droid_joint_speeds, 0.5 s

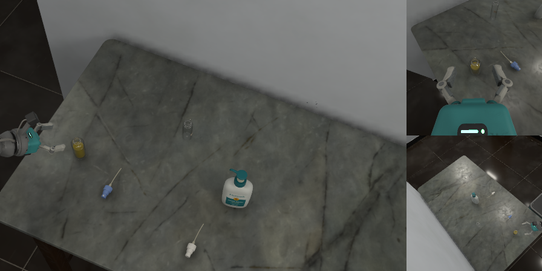R joints -3 54 51 -49 -46 -121, 776 -65 140, 72 -51 -47, -57 -82 0, 64. Torso joints 492. Camera 210 -633 1379, 50 15 -85, 38 -92 7

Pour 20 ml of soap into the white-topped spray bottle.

[0.00, 0.000, 0.000, 0.00, 0.00, 0.00, 0.09, -0.053]
